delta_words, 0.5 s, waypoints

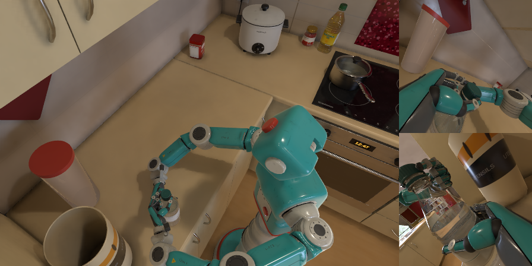R -105 819 327, 72 -4 -69, -69 2 -72, 58, tips 9 -5 82, 13 63 83, 2 63 84, -8 64 81, -19 69 67. L -101 723 319, 43 0 90, 90 0 -43, 16, tips 11 -13 82, 11 -49 82, 4 -29 41, -6 -29 37, -15 -28 34. Camera 933, 0 79 61, 100 0 0

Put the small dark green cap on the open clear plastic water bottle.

R right 0 tipaway 0 close 15t504553488i500477500m501479497r500491500l500500500 L right 0 tipaway 0 open 22t500519499i499484500m500500504r500501502l500501502
